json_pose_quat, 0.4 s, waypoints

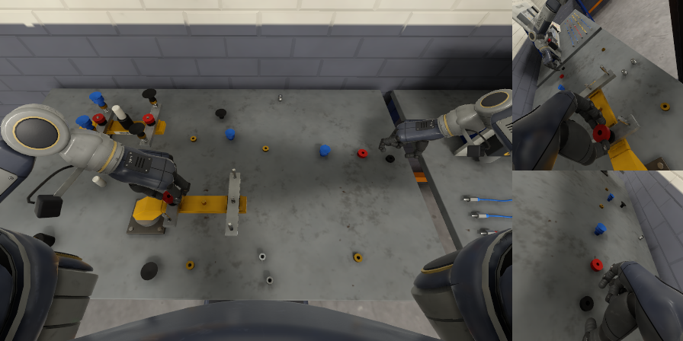R 484 -429 29, 0 0 -100, 34 94 0, 35, tips 16 13 112, 15 82 117, 6 44 75, -10 40 66, -21 39 59. L 291 192 147, 1 0 -100, 1 100 0, 22, tips 15 -27 124, 24 -63 126, 6 -65 125, -10 -43 56, -22 -42 51. Base. Head 0 60. Camera 99 0 594, 50 0 -87, 0 -100 0
{"right": {"position": [0.484, -0.429, 0.029], "rotation": [0.001, -0.173, -0.985, 0.000], "gripper": 0.035, "thumb": [0.016, 0.013, 0.112], "index": [0.015, 0.082, 0.117], "middle": [0.006, 0.044, 0.075], "ring": [-0.010, 0.040, 0.066], "little": [-0.021, 0.039, 0.059]}, "left": {"position": [0.291, 0.192, 0.147], "rotation": [0.007, 0.003, 1.000, -0.001], "gripper": 0.022, "thumb": [0.015, -0.027, 0.124], "index": [0.024, -0.063, 0.126], "middle": [0.006, -0.065, 0.125], "ring": [-0.010, -0.043, 0.056], "little": [-0.022, -0.042, 0.051]}, "base": [0.000, 0.000, 0.000], "head": [0.000, 1.048]}

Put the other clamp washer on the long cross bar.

{"right": {"position": [0.483, -0.427, 0.010], "gripper": 0.024, "thumb": [0.016, 0.020, 0.107], "index": [0.016, 0.074, 0.107], "little": [-0.022, 0.039, 0.059]}, "left": {"position": [0.292, 0.192, 0.147], "gripper": 0.008, "thumb": [0.015, -0.036, 0.122], "index": [0.023, -0.058, 0.124], "middle": [0.006, -0.062, 0.124], "ring": [-0.011, -0.043, 0.056]}}
